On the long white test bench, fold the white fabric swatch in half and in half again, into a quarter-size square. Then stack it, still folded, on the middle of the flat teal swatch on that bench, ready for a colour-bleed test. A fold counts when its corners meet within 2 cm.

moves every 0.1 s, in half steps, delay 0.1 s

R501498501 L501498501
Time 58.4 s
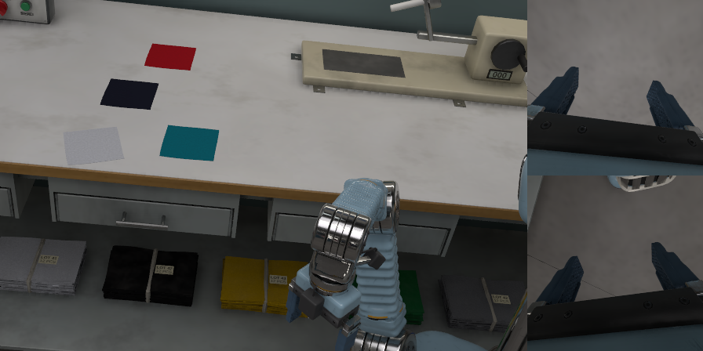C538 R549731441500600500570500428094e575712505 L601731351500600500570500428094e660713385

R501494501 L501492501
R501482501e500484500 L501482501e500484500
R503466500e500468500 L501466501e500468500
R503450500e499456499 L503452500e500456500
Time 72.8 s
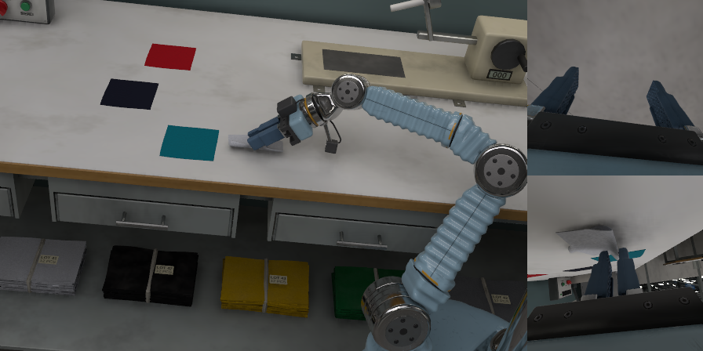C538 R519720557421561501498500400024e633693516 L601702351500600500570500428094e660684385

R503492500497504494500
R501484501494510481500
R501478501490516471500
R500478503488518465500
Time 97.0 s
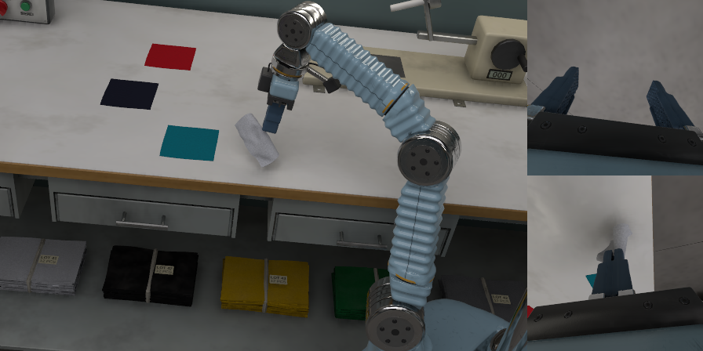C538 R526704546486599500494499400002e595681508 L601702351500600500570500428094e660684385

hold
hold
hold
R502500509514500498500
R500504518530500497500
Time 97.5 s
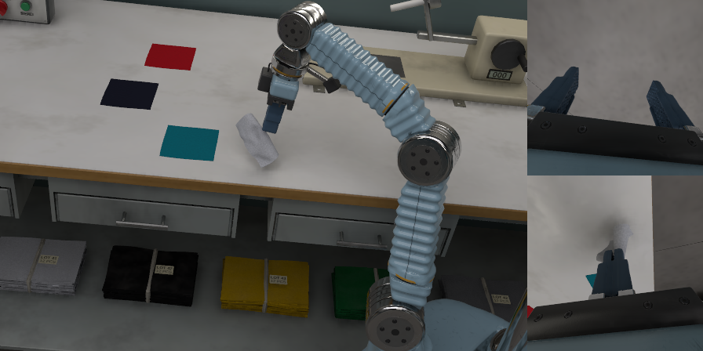C538 R526704547486599503494502400002e595681507 L601702351500600500570500428094e660684385

R502506526538500495500
R503506527538500495500
R503508527538500495500
R501508528538500495500
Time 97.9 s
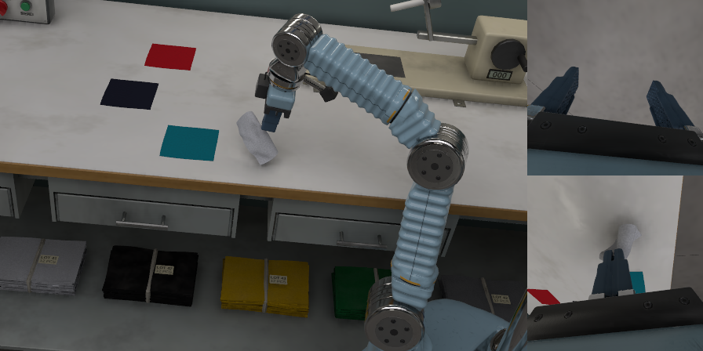C538 R526706552490594532494531405002e599680504 L601702351500600500570500428094e660684385

R501510531538500495500
R501510531538500495500
R504510531538500495500
R503510530537500496500
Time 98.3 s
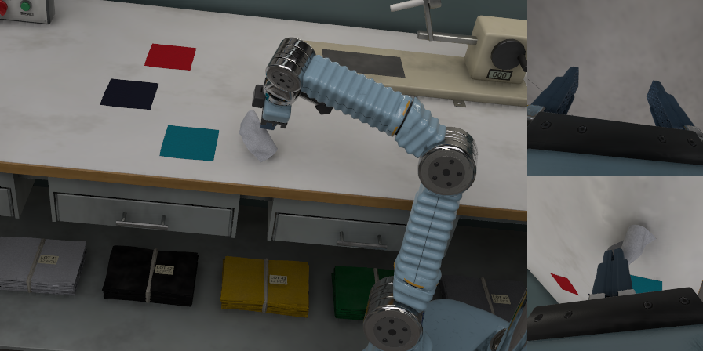C538 R526709558493585553496553415002e602680501 L601702351500600500570500428094e660684385

R502504520523500498500
R501500507510500499500
hold
hold
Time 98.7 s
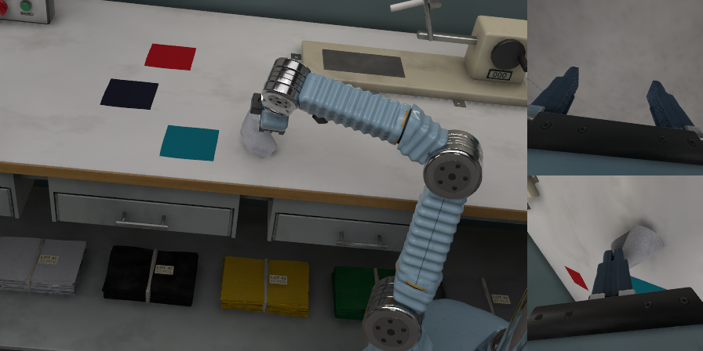C538 R526710560494579562497561421002e604680499 L601702351500600500570500428094e660684385

hold
hold
hold
hold
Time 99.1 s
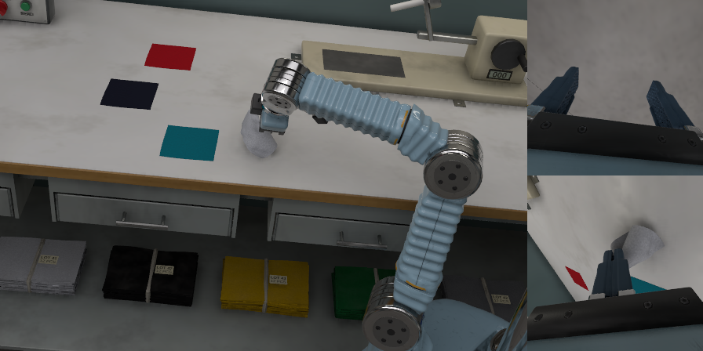C538 R526710560494579561496561421002e604680499 L601702351500600500570500428094e660684385

hold
R503494516
R503492530
R501492540
R499498538
R500506533
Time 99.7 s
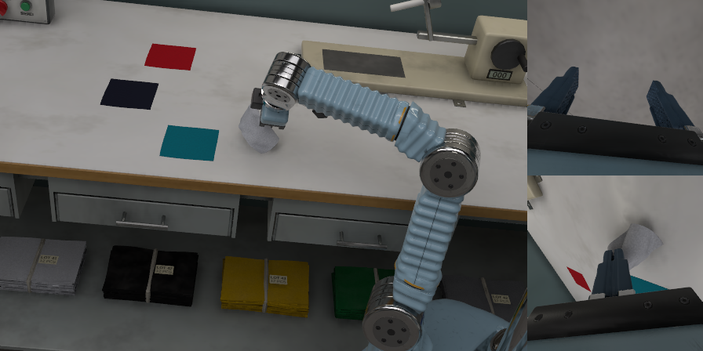C538 R526709566494579561497561421002e601680501 L601702351500600500570500428094e660684385

R499516523
R497524506
R498526491
R501516489
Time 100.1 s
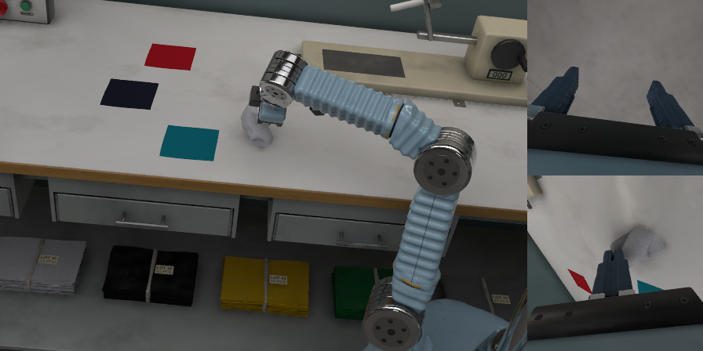C538 R525714568494579561496561421002e601680501 L601702351500600500570500428094e660684385

hold
hold
hold
R504500510487500501500
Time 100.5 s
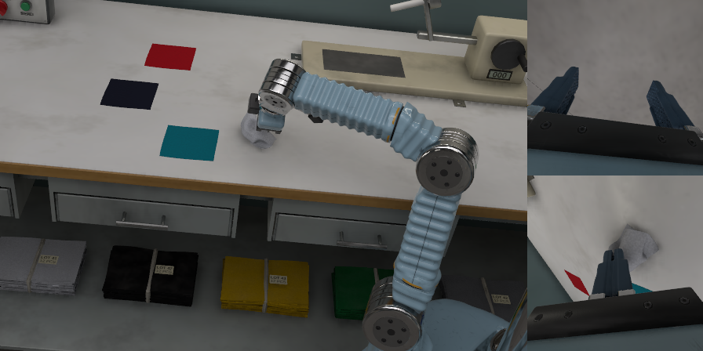C538 R525714568494579561496561421002e601680501 L601702351500600500570500428094e660684385

R506502519473498500500
R507504526465496500500
R507504526466496501500
R506506524467498500500
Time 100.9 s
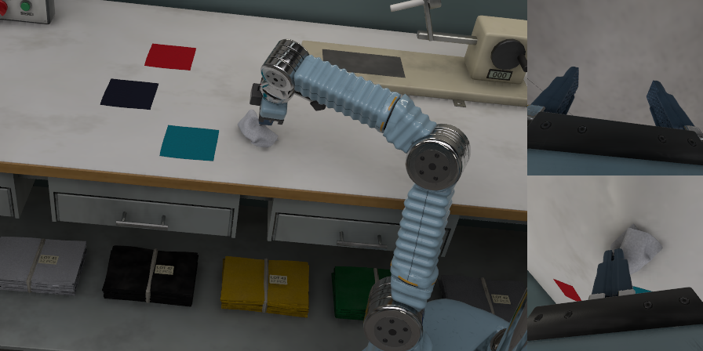C538 R526716572493591541498541409002e596681506 L601702351500600500570500428094e660684385

R506506524467498500500
R506506524467498500500
R507506526469498501500
R507508526470498500500
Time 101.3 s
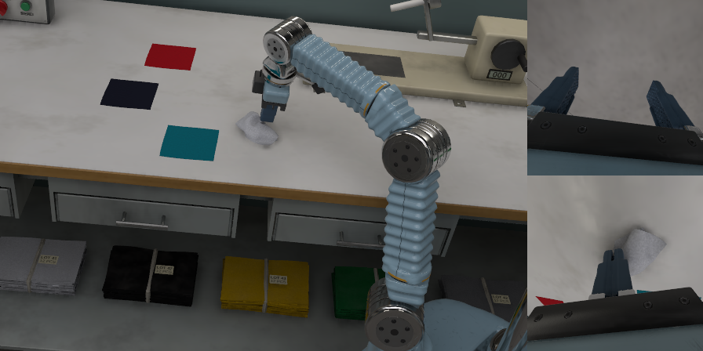C538 R527717577493597522499522403002e587682511 L601702351500600500570500428094e660684385

R507510526470498500500
R507510523470498500500
R506508522474498502500
R505504514484500501500
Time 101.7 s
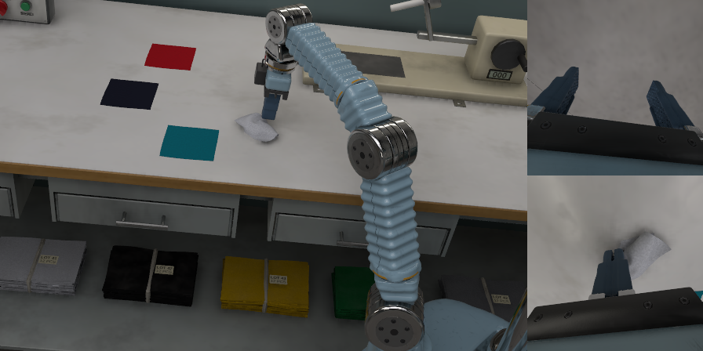C538 R528720581493600503501503400002e571687515 L601702351500600500570500428094e660684385

R504500507493500501500
R503496500
hold
hold
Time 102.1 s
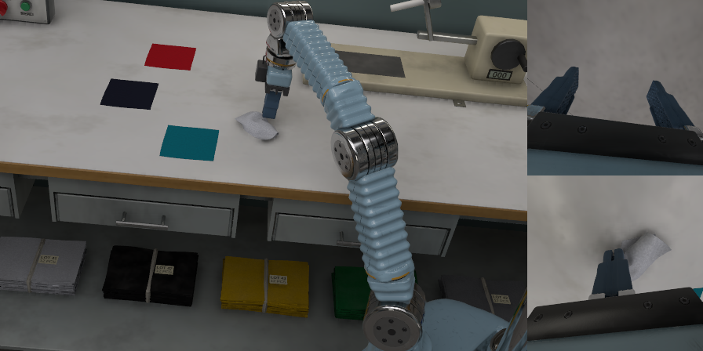C538 R528720582493600500501500400002e568688517 L601702351500600500570500428094e660684385

hold
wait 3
R498494489
R491494478
R486494472
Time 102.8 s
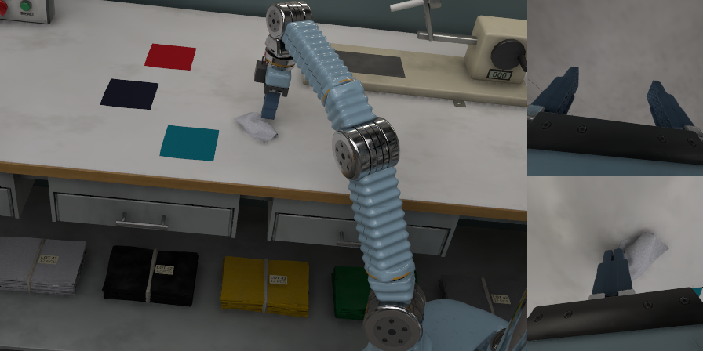C538 R527720580493600500501500400002e570688516 L601702351500600500570500428094e660684385

R484494474
R486494472
R486494472
R487494474
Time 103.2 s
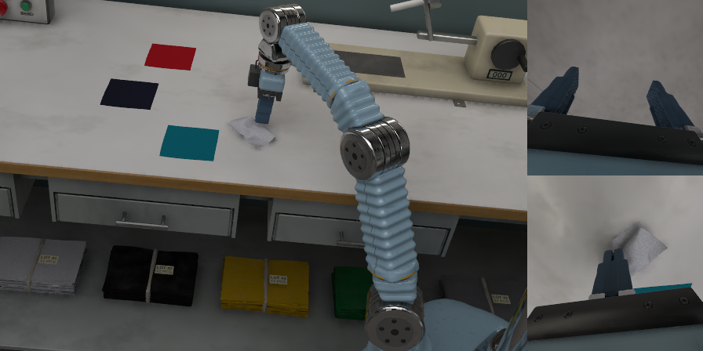C538 R523719574493600500501500400002e573686515 L601702351500600500570500428094e660684385

R487494477
R491494484
R499496493500500500500
R501496499
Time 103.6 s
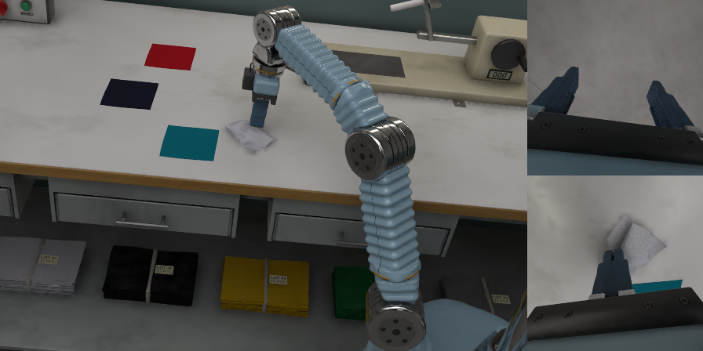C538 R521719571493600500501500400002e575685514 L601702351500600500570500428094e660684385

hold
hold
hold
R506498486
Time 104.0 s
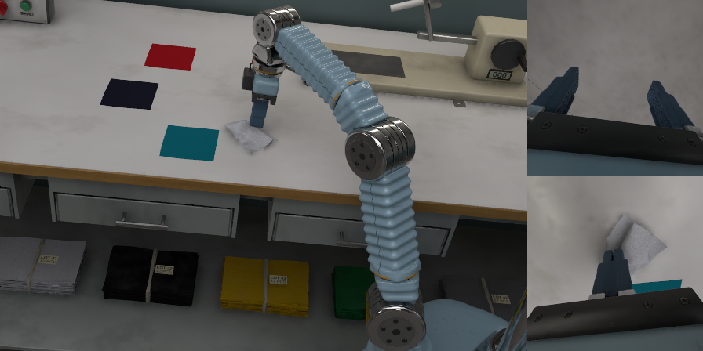C538 R521719571493600500501500400002e575686514 L601702351500600500570500428094e660684385

R508498474
R510498467
R509500465
R509502465
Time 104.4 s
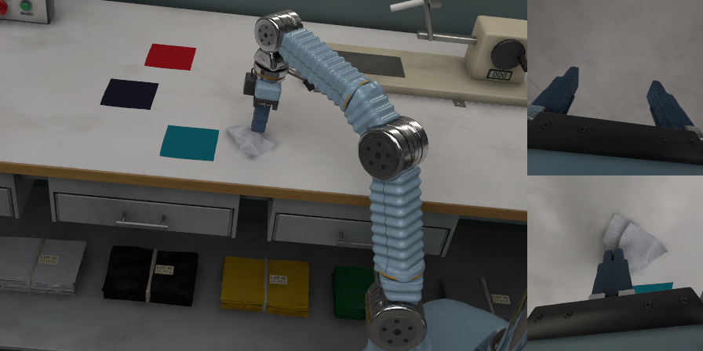C538 R522720566493600500501500400002e582684513 L601702351500600500570500428094e660684385

R507500466
R507500466
R506500465
R506502465
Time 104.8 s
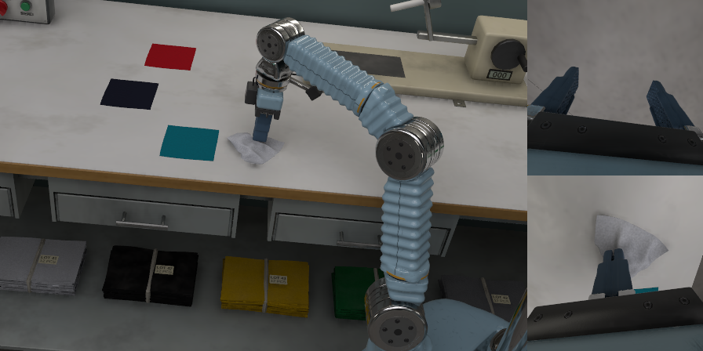C538 R523720558493600500501500400002e589682512 L601702351500600500570500428094e660684385

R503502468
R504500480
hold
hold
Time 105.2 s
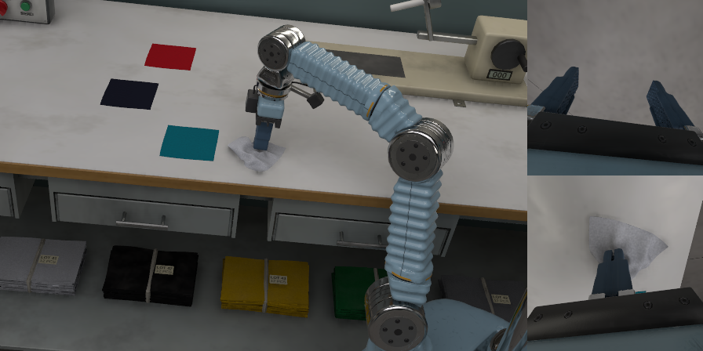C538 R524721554493600500501500400002e592682511 L601702351500600500570500428094e660684385

hold
R501506499
R501512499500500500518
R503510500
R503502500
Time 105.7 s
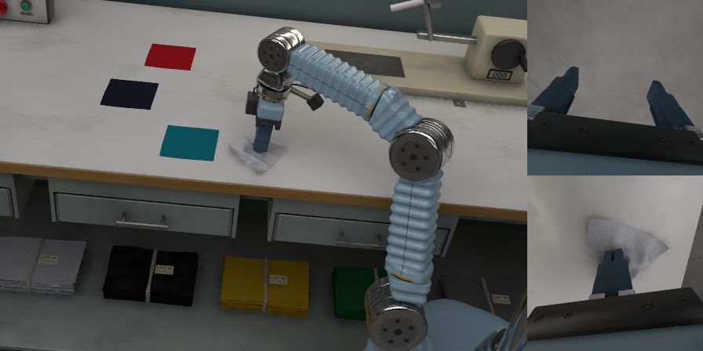C538 R524723554493600500501500400017e592682511 L601702351500600500570500428094e660684385

hold
R500494500
R499476501500500508500
R490454501499500517500
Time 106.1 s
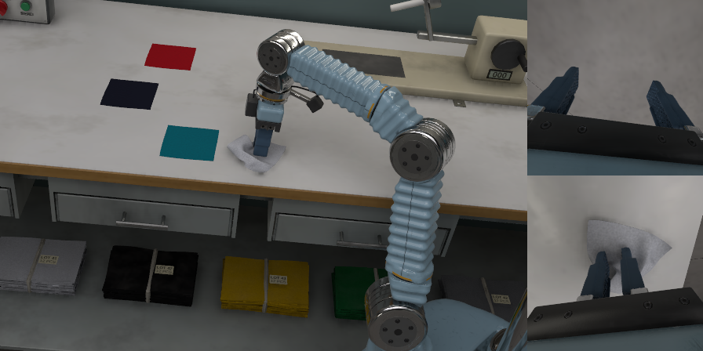C538 R523722554492600500501500400020e593682511 L601702351500600500570500428094e660684385

R474430502500500524500
R460422501500500527500
R467446500500500518500
R486474499
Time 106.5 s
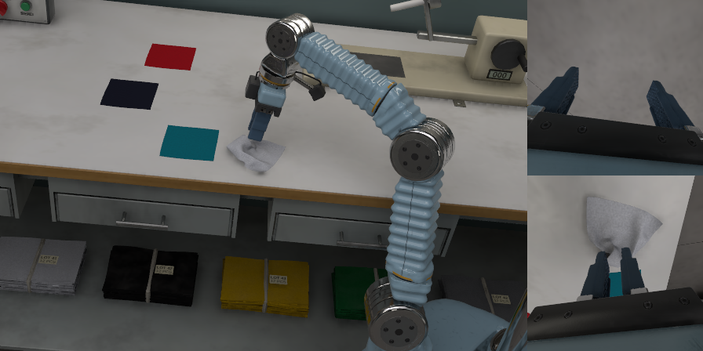C538 R517709554477597500501500400020e591682512 L601702351500600500570500428094e660684385

R497494500
hold
hold
hold
R512508484500500503503e527496489
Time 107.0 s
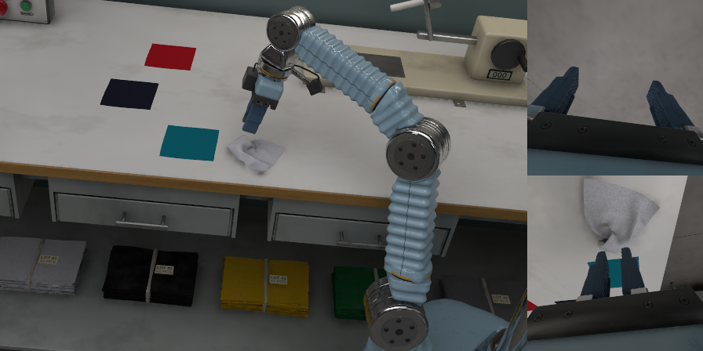C538 R516709554476597500501500400020e591682512 L601702351500600500570500428094e660684385

R522522464500500506500e556494482
R529534452500500508500
R527540452500500508500
R520544463500500508500
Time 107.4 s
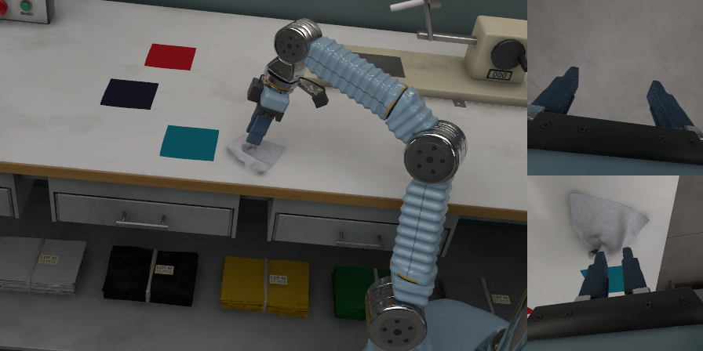C538 R521716546471596500501500400023e604682508 L601702351500600500570500428094e660684385

R516542472
R509534486
R506524495
R504512499499500501500
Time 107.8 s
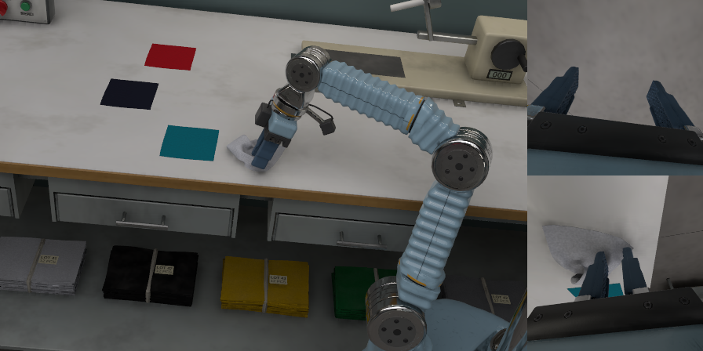C538 R523723543469595500501500400023e610682507 L601702351500600500570500428094e660684385

R503502500499500501497
R500502500500500500509
R500502500500500500493
hold
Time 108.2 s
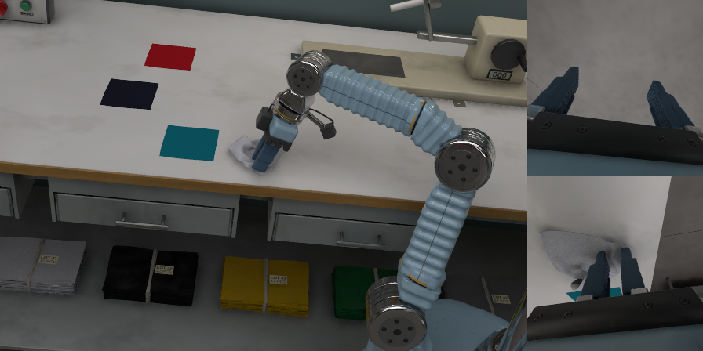C538 R523724542469595500501500400021e611682507 L601702351500600500570500428094e660684385

hold
R501502501499500499497
hold
hold
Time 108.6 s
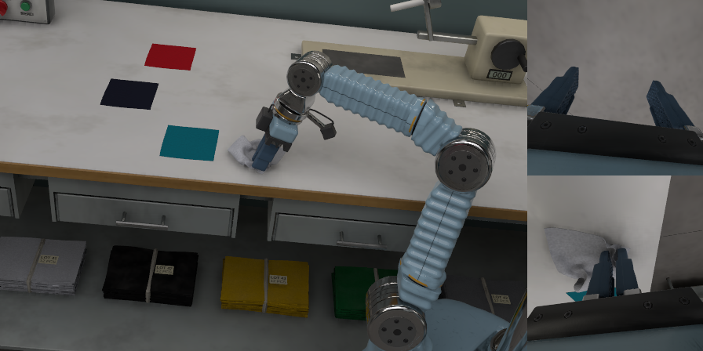C538 R523724542469595500501500400010e611682507 L601702351500600500570500428094e660684385

hold
R500502500500500500497
hold
R500502500500500500497
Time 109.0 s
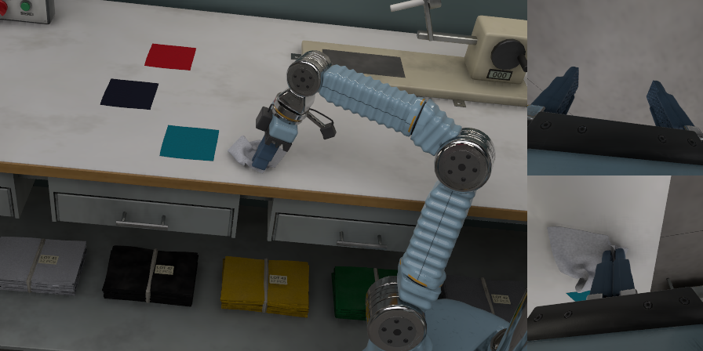C538 R523724542469595500501500400005e611682507 L601702351500600500570500428094e660684385

hold
hold
hold
hold
R501502501500500500504
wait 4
R502480509504502499500
R503458519508504500500
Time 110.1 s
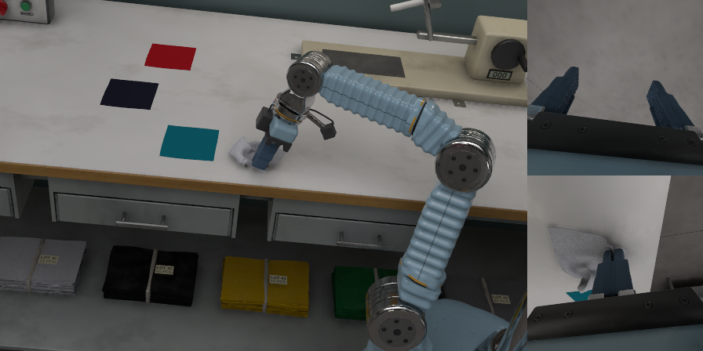C538 R523723543469595501500501400002e611682507 L601702351500600500570500428094e660684385

R504434531515504502500
R505422544518506502500
R506418554520506501500
R505420563520508501500
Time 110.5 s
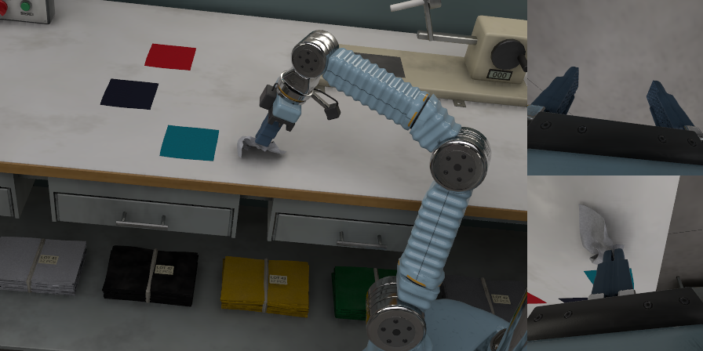C538 R524707552468594514496514401002e607682506 L601702351500600500570500428094e660684385

R506424570520508501500
R508428574521506502500
R507436580521506502500
R504440582521508502500
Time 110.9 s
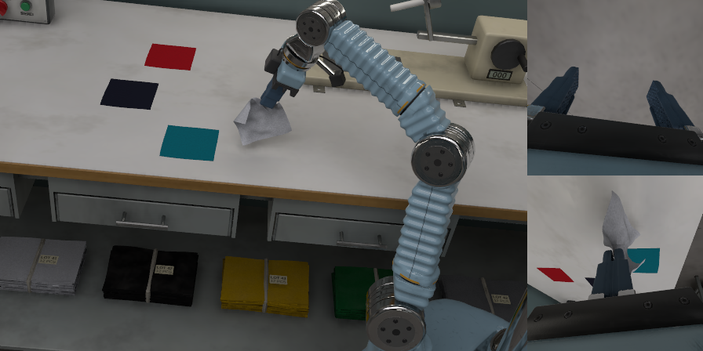C538 R525694567468591528491526404002e599681508 L601702351500600500570500428094e660684385

R503452581521508502500
R505466574521506502500
R505480565520506501500
R504490553517506501500
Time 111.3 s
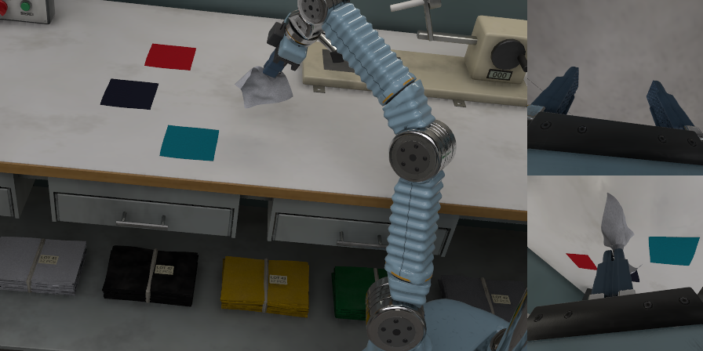C538 R525688579468586539488537408002e591682511 L601702351500600500570500428094e660684385

R501496531
hold
hold
R503496500
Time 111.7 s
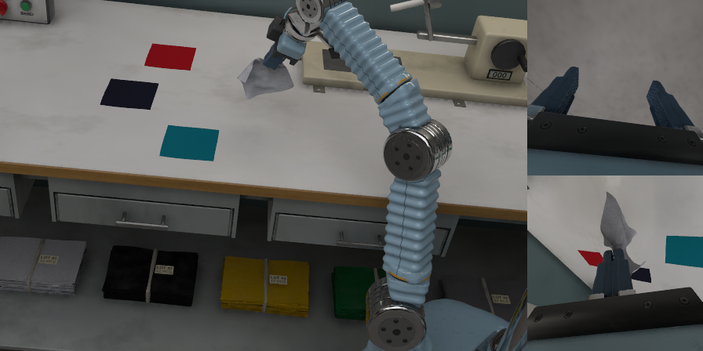C538 R525688583469585543486541410002e590682511 L601702351500600500570500428094e660684385

hold
hold
hold
hold
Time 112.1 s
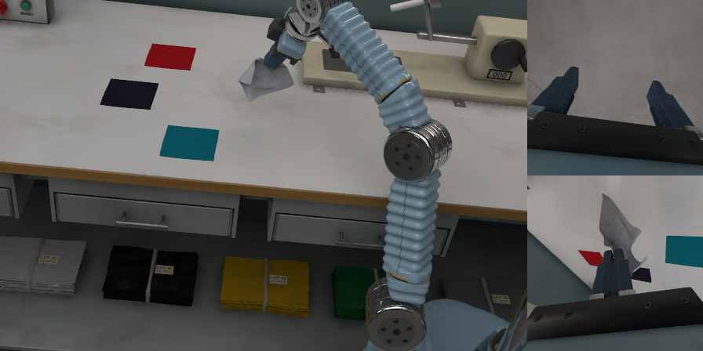C538 R525688583469585543486541410002e590682511 L601702351500600500570500428094e660684385

hold
hold
hold
hold
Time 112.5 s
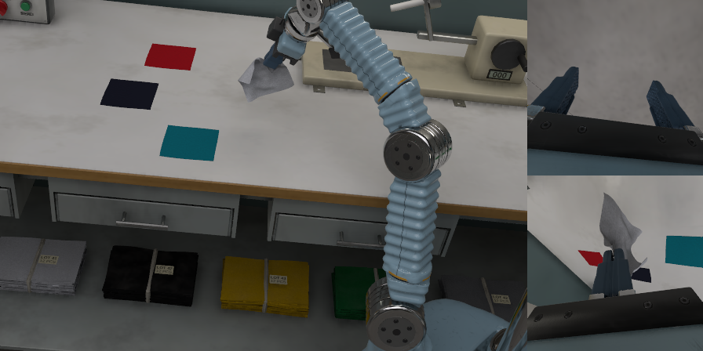C538 R525688583469585543486541410002e590682511 L601702351500600500570500428094e660684385

hold
hold
hold
hold
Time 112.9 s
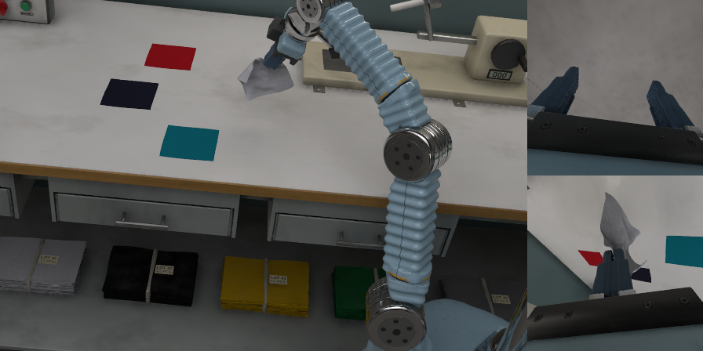C538 R525688583469585543486541410002e590682511 L601702351500600500570500428094e660684385

hold
hold
hold
hold
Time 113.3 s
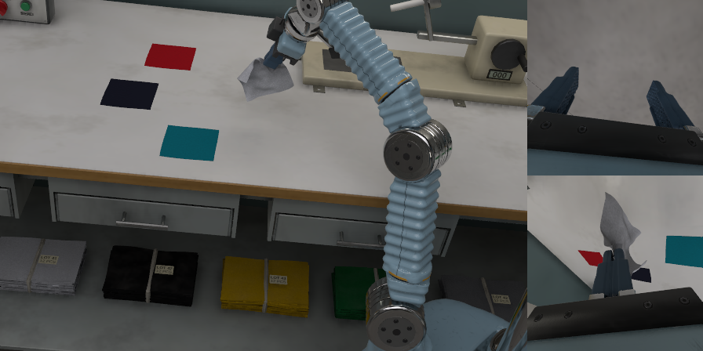C538 R525688583469585543486541410002e590682511 L601702351500600500570500428094e660684385

hold
hold
hold
hold
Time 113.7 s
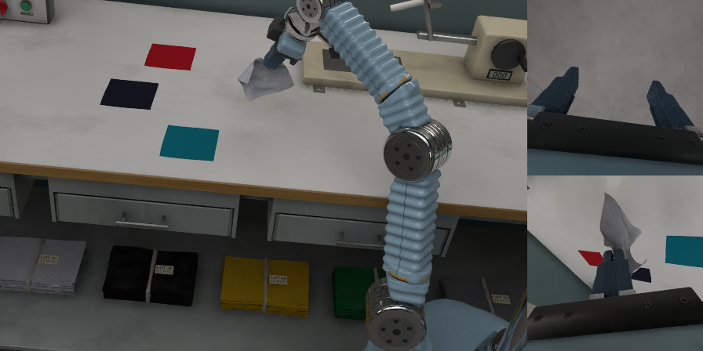C538 R525688583469585543486541410002e590682511 L601702351500600500570500428094e660684385

hold
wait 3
R503510489
R504524478503502500500
R505532466
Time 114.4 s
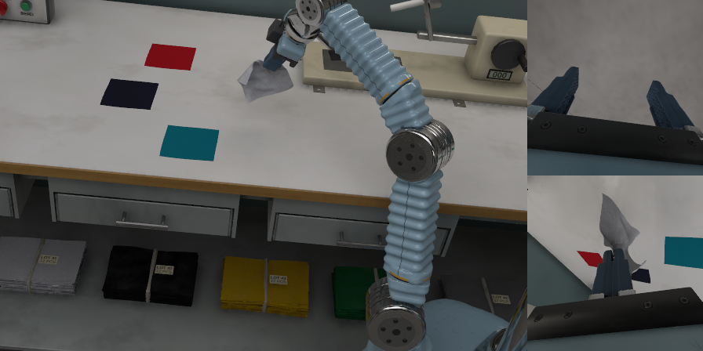C538 R525690581469584544486542410002e594682510 L601702351500600500570500428094e660684385

R505534461503500500500
R505536458503500500500
R506536456
R506534456503502500500
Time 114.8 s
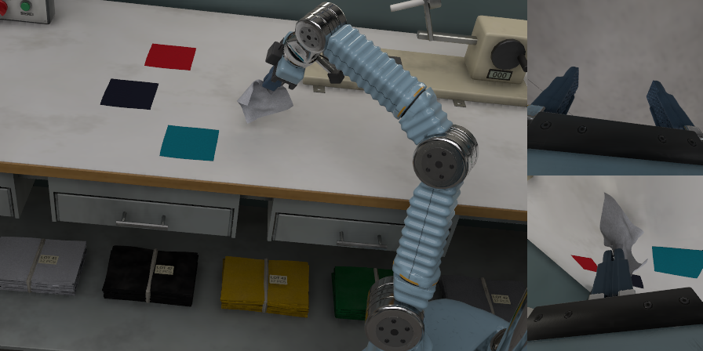C538 R526699572469583547485544411002e604681505 L601702351500600500570500428094e660684385

R506534456e534498469
R509534457503500500500
R509534457
R509534457
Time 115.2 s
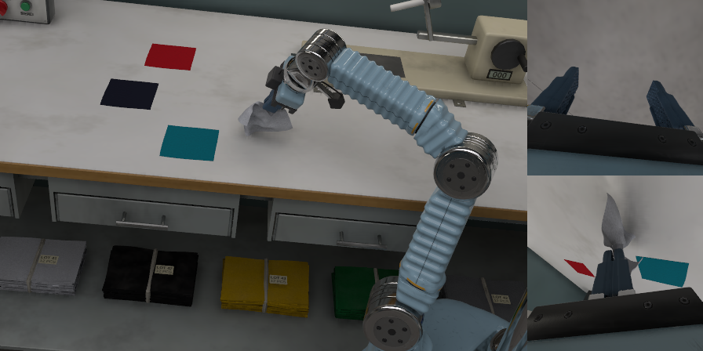C538 R527706563469582548484546412002e611681499 L601702351500600500570500428094e660684385

R509534457500502500500
R512532457503502500500
R512532457500500500500
R511532458486494499500
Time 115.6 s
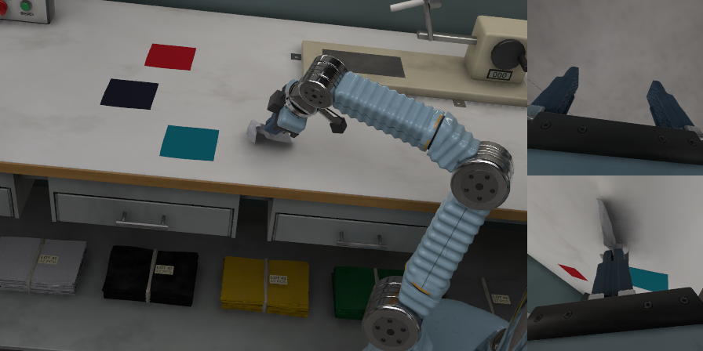C538 R529713555470581550484547413002e617682494 L601702351500600500570500428094e660684385

R508530461470490497500
R506530462462488497500
R506528465461486495500
R506526468462486497500
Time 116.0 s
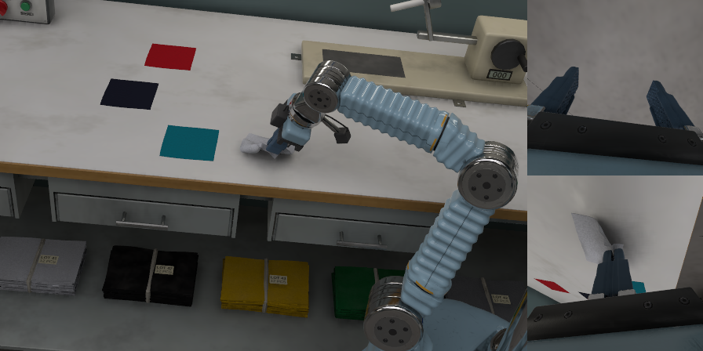C538 R530719548469591528491527404002e619683499 L601702351500600500570500428094e660684385

R504520472465488497500
R504512483476492497500
hold
R503498500
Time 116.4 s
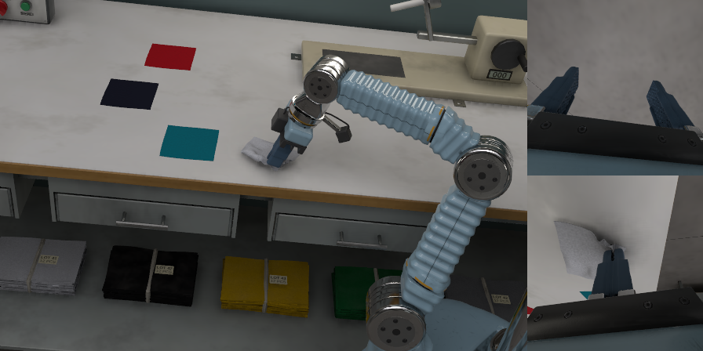C538 R530722544469595510498510401002e619683504 L601702351500600500570500428094e660684385

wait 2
R500498500499500501500
R501500499493498501500
R501506499483494499500
R501506499482494500512
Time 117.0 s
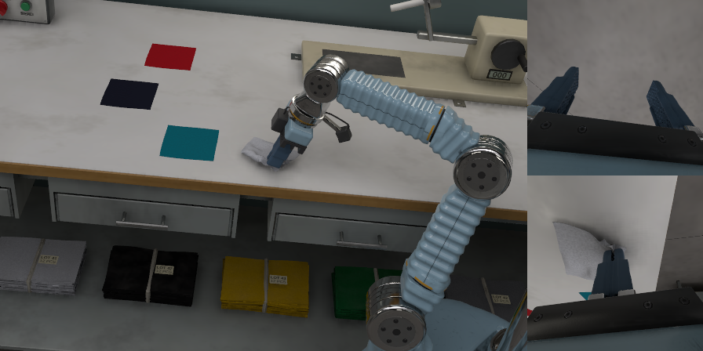C538 R530723544469595507499507400002e618684506 L601702351500600500570500428094e660684385

R501504499487496501500
R503500497496498501521
R502500496
R500500497500500500500
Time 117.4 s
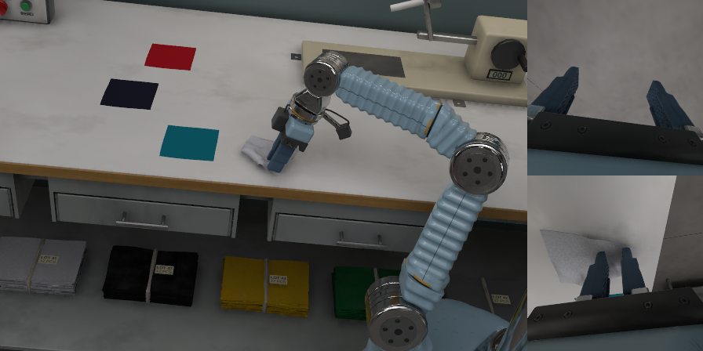C538 R531724543469595500501500400027e618684507 L601702351500600500570500428094e660684385

R500500497
R500490500500508500500
R497472503500520500500
R492454512500530500500
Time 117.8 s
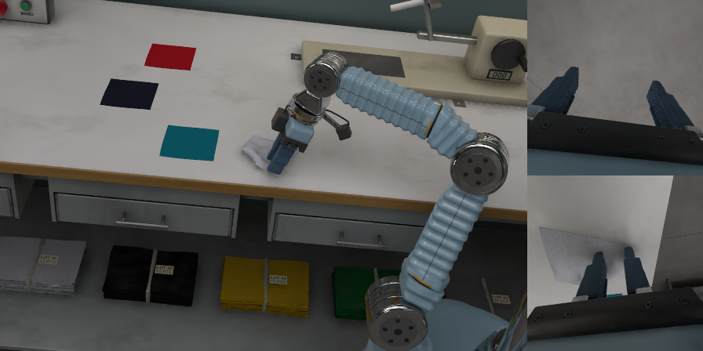C538 R530723543469595501498500400027e617684506 L601702351500600500570500428094e660684385

R486442521500536500500
R478436533500538500500
R469432544500538500500
R472444541500532500500
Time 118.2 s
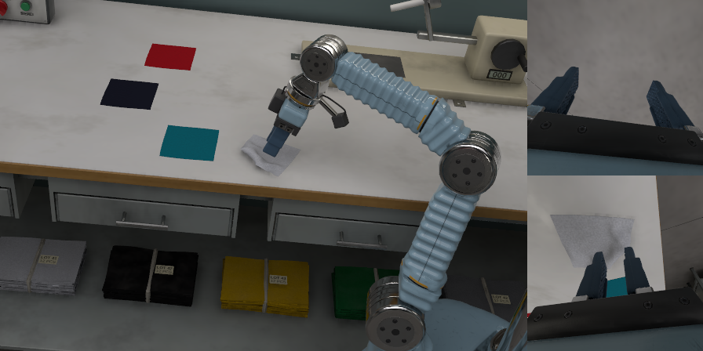C538 R527711547470595508474500403027e607681504 L601702351500600500570500428094e660684385

R485468525
hold
hold
R501498501
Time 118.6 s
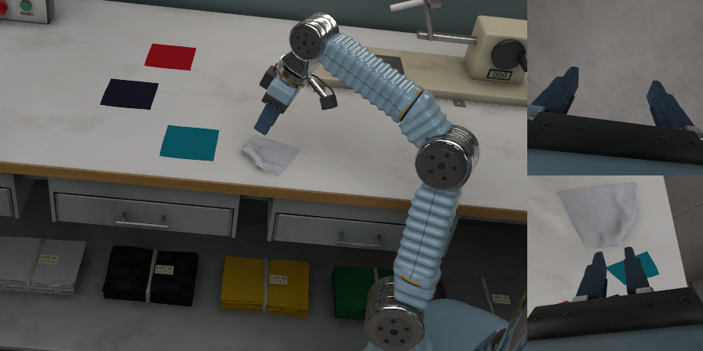C538 R524706552471595511464500407027e603681505 L601702351500600500570500428094e660684385

hold
hold
R503498503
hold
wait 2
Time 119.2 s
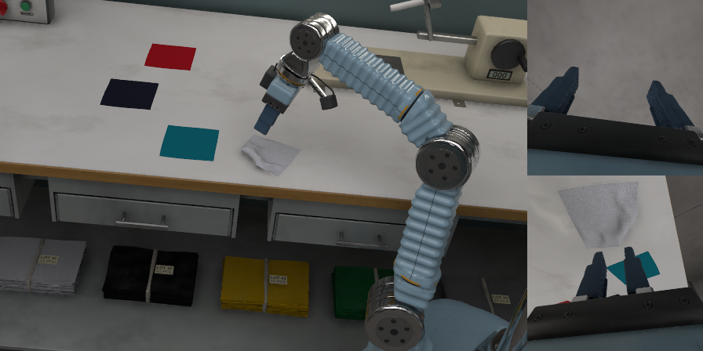C538 R524706552471595511464500407027e603681505 L601702351500600500570500428094e660684385

R512516505499500496500
R522538510496500493500
R529552514496500490500
R529556511496500490500
